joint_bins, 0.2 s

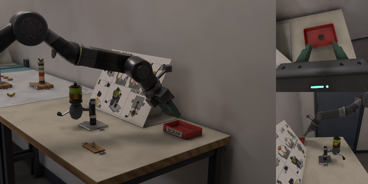R joints -6 70 33 6 37 -10, 931 38 98, 64 13 -76, 21 -98 0, 60. Torso joints 488. Camera 364 -1087 469, 35 91 -23, 93 -36 1

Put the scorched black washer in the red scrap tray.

130 109 148 129 136 126 155 128
